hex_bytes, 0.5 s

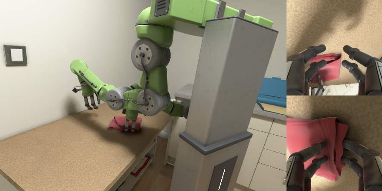R -38 437 814, -6 95 31, 3 32 -95, 28, tips 18 -22 147, 18 22 146, -18 22 146, -18 -22 147. L -268 346 882, 24 92 31, -3 -31 95, 35, tips 18 25 146, 18 -25 147, -18 -25 146, -18 25 147. Base. Camera 466, 3 28 96, 100 -10 0

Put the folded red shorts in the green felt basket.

7FD86A7D76A381780DAB080078980080085E80180086080180079B800800800800800800800BA2800800800800800800800800800800800800800800800
